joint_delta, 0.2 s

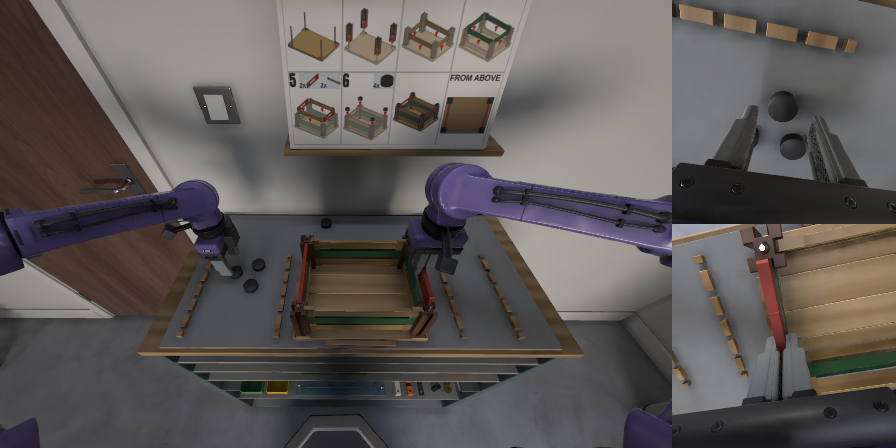R joints 128 54 61 121 -41 -97 91, 423 -189 148, 1 0 -100, 2 100 1, 7. L joints 125 52 45 105 -49 -82 -26, 499 269 67, 0 0 -100, 100 -2 0, 52. Torso joints 754. Base. Camera 130 -1 591, 69 -1 -72, -1 -100 0

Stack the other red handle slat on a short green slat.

R489501498503484510498493 L499500500500499501500500 B500500500
